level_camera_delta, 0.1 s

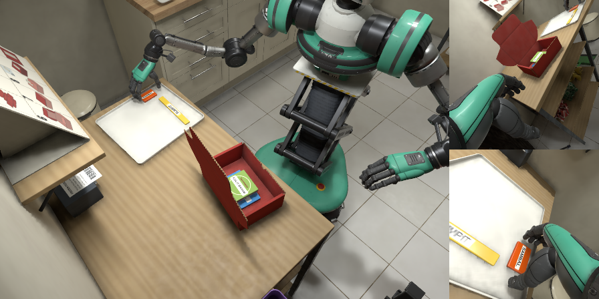R -335 931 1001, 1 100 1, -72 1 -69, 83, tips 15 -2 124, 21 96 125, 4 96 125, -12 97 122, -27 97 106. L 414 797 486, -25 97 -2, 97 25 5, 83, tips 15 2 124, 21 -96 126, 4 -95 126, -12 -96 121, -28 -97 106. Base. Camera 1785, -2 80 60, 100 3 0

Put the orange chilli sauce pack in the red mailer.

R500514501500499500499t500499500i500501500m500500500r500500500l500498501 L500500500500500500501t500500500i500501500r500500500l500500500 B500500500
